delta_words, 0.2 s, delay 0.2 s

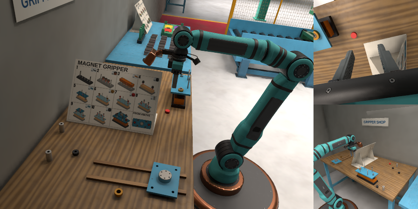R 146 532 1096, 0 100 1, -14 1 -99, 48. Base. Camera 745, 6 52 85, 99 -11 0

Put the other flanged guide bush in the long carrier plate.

R left 43 down 16 near 110 ccw 1 B500500500
